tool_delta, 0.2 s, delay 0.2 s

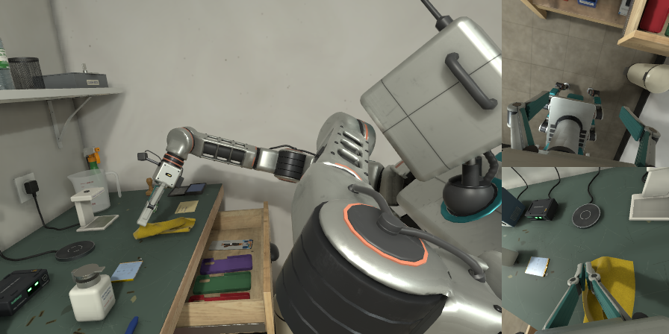R -351 350 857, -50 79 -36, -38 17 91, 2. L 163 368 532, 5 100 0, 4 0 100, 144. Camera 1266, -2 25 97, 100 10 0

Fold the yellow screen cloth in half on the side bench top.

R504569490497521533503 L500500501500500500500
